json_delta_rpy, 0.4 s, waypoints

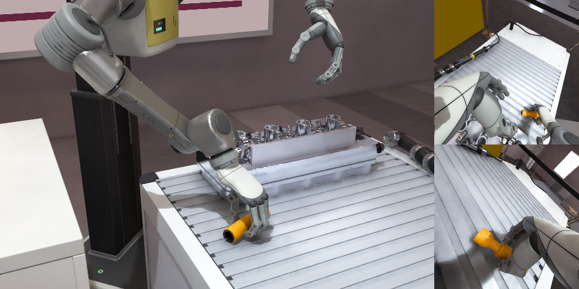R 553 -481 21, -10 3 -99, 95 -30 -11, 30, tips 15 27 134, 25 73 135, 6 73 135, -11 72 131. L 633 -273 340, -41 -57 -71, -85 -3 52, 62, tips 12 -12 134, 25 -90 135, 6 -90 135, -11 -91 131. Camera 820 -1368 612, -33 86 -39, 94 35 -1

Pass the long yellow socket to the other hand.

{"right": {"position": {"x": -0.1, "y": 0.1, "z": 30.0}, "rotation": {"roll": -0.1, "pitch": -0.3, "yaw": 0.0}, "grip": 0.15, "thumb": {"thumb_x": 4.1, "thumb_y": 36.7, "thumb_z": -13.9}, "index": {"index_x": -2.2, "index_y": -20.8, "index_z": -6.4}, "middle": {"middle_x": -0.4, "middle_y": -11.9, "middle_z": -3.3}, "ring": {"ring_x": 0.0, "ring_y": -5.5, "ring_z": -1.8}}, "left": {"position": {"x": 0.1, "y": 0.2, "z": 0.0}, "grip": 0.59, "thumb": {"thumb_x": -0.2, "thumb_y": 0.0, "thumb_z": 0.0}, "index": {"index_x": 0.0, "index_y": -0.3, "index_z": 0.0}, "middle": {"middle_x": 0.0, "middle_y": 1.3, "middle_z": -0.4}, "ring": {"ring_x": 0.0, "ring_y": 0.1, "ring_z": 0.0}}}
